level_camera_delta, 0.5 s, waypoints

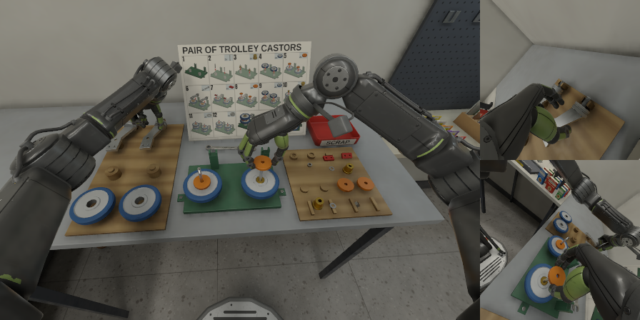R 52 356 314, -1 100 0, -100 -1 -7, 37, tips 15 19 125, 24 71 125, 6 72 125, -10 43 56, -22 41 51. L -295 432 544, -1 100 1, 95 1 -30, 44, tips 15 -17 124, 24 -76 125, 6 -76 125, -10 -40 66, -21 -39 60. Base. Head 0 48. Camera 489, 0 75 67, 100 0 0

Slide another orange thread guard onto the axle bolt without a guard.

R500508500500500500486t501509498i499498500m500495499r500500500l501499501 L500500500500500500501t500500500i500500500m500501500r500500500l500500500 B500500500 E501499
